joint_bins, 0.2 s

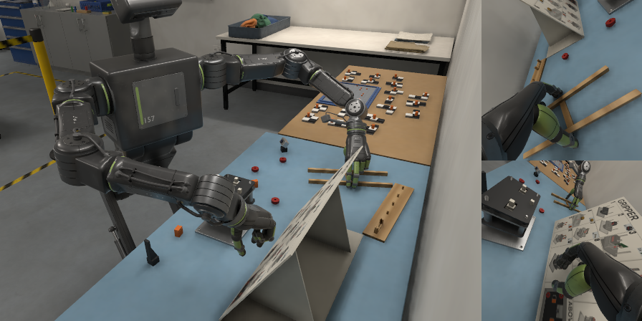R joints 88 19 -93 53 124 -70 -69, 575 -47 103, 0 0 -100, -10 99 0, 31, tips 15 24 125, 24 70 125, 6 69 125, -10 40 66, -21 39 59. L joints 85 80 -107 77 131 -48 -69, 449 485 16, 1 0 -100, -71 70 0, 96, tips 15 9 124, 24 -103 125, 6 -103 125, -10 -40 66, -22 -39 59. Torso joints 375. Base. Camera 1053 -429 673, -69 52 -50, 61 79 -2

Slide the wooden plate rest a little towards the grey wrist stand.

128 128 128 128 128 128 128 82 128 128 128 128 128 128 128 128 128 128 128 128 128 128 128 128 128 128 128 128 128 128 226 128 122 129 128 132 128 128 132 128 128 128 128 128 128 128 128 128 128 128
